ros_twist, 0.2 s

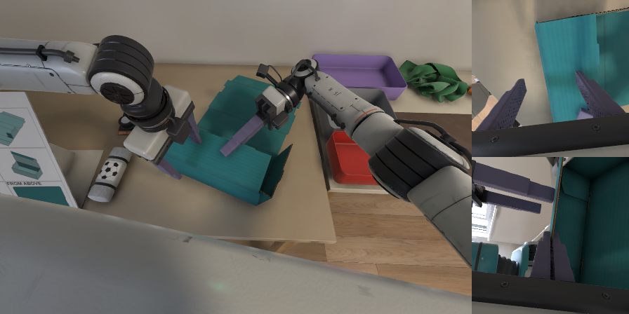R 408 93 121, -71 60 -38, 41 -9 -91, 2. L 370 181 127, 17 -4 -99, 96 -23 17, 86. Base. Head 12 58. Camera 137 14 544, 52 11 -85, 21 -98 0

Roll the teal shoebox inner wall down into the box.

right_twist: {linear: {x: -0.001, y: 0.000, z: -0.002}, angular: {x: 0.02, y: -0.02, z: 0.00}}
right_gripper: {position: 0.022}
left_twist: {linear: {x: -0.001, y: 0.000, z: -0.005}, angular: {x: 0.00, y: 0.00, z: 0.00}}
left_gripper: {position: 0.086}
cmd_vel: {linear: {x: 0.000, y: 0.000}, angular: {z: 0.00}}
head: {pan: 0.00, tilt: 0.00}
